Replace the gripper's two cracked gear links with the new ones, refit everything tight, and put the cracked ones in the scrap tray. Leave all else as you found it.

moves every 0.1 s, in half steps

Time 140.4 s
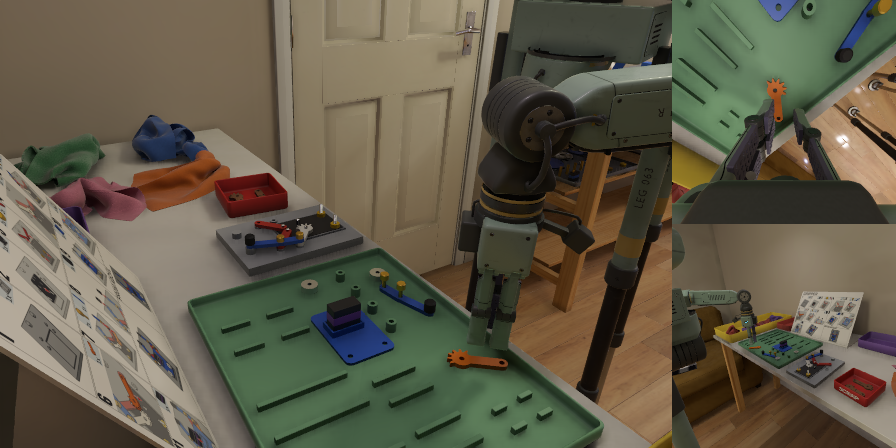C527 R547594371500600501521499598024e635527388

R511528479497482500500
R503514492497494500500
R502506499
hold
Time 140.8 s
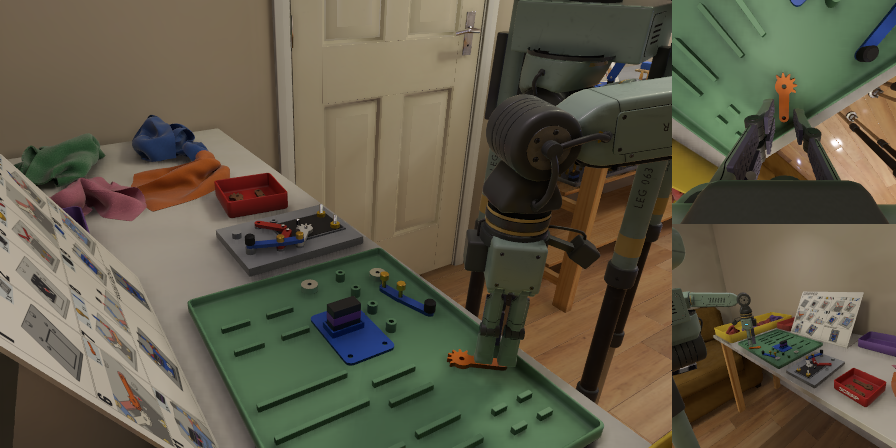C527 R548597369500600500516500599024e636527388

hold
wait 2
R500504500
R500508500
R501512502
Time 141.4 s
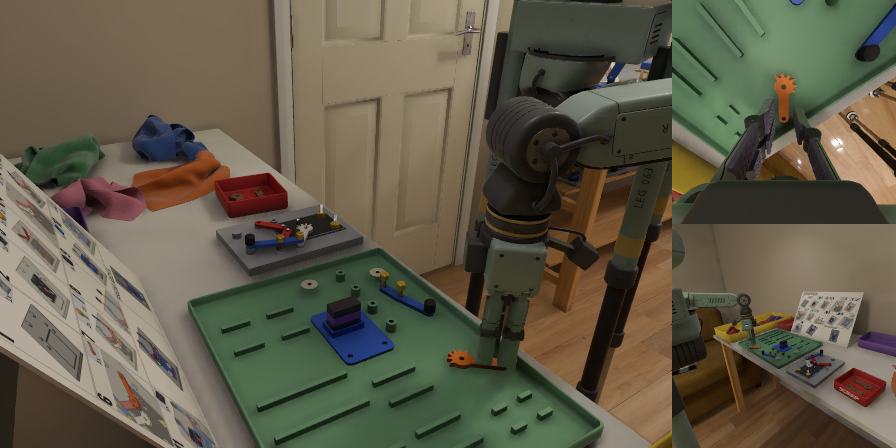C527 R548598369500600500516500599024e636528388

R501516502
R500516500
R499514498
hold
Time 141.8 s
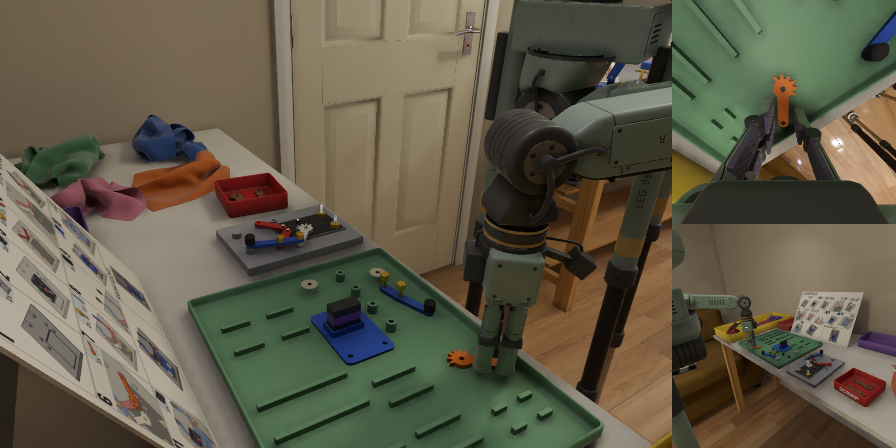C527 R548601369500600500516500599024e636529388

R500504500
hold
hold
R500500500500500500484
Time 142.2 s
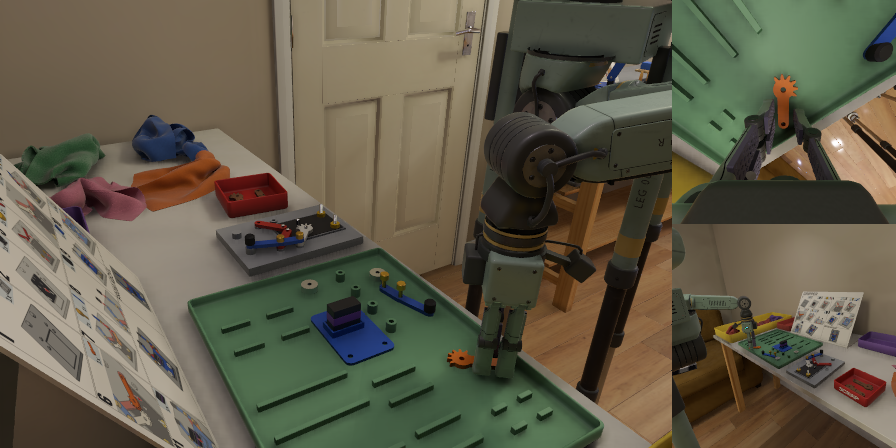C527 R548602369500600500516500599024e636529387

hold
hold
hold
hold
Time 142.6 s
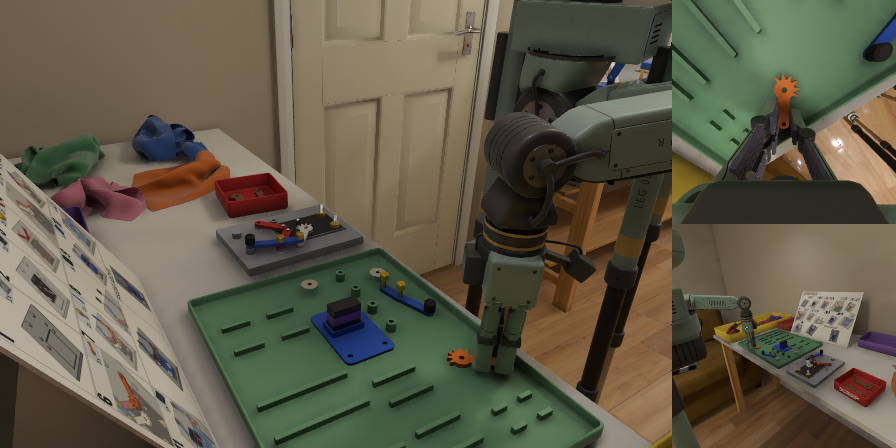C527 R548602369500600500516500599013e636529387

hold
hold
hold
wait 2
R498494501
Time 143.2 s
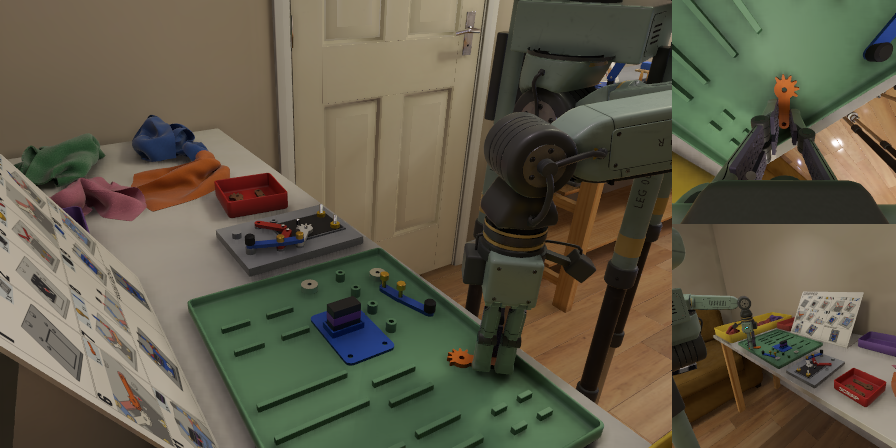C527 R548602369500600500516500599013e636529387

R497484503500504500500
R488464516500518500500
R472448532500536500500
R455446555500560500500
